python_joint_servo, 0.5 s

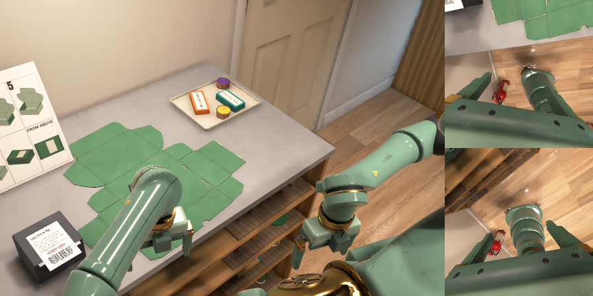R joints 83 11 -98 118 -137 104 -104, 285 11 136, 0 0 -100, 0 -100 0, 110. L joints 45 68 -46 118 113 -117 82, 380 349 151, 0 0 -100, 0 -100 0, 110. Torso joints 411. Base. Camera -149 481 954, 67 -32 -67, -36 -93 8
right.servo_j([1.453, 0.184, -1.710, 2.063, -2.388, 1.822, -1.814])
right.gripper.move(0.110)
left.servo_j([0.788, 1.187, -0.811, 2.062, 1.976, -2.038, 1.430])
left.gripper.move(0.110)
torso.move(0.411)
base.move(0.000, 0.000, 0.000)

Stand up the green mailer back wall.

right.servo_j([1.453, 0.185, -1.710, 2.065, -2.389, 1.822, -1.813])
left.servo_j([0.789, 1.187, -0.811, 2.064, 1.977, -2.039, 1.433])
base.move(0.051, -0.018, 0.087)
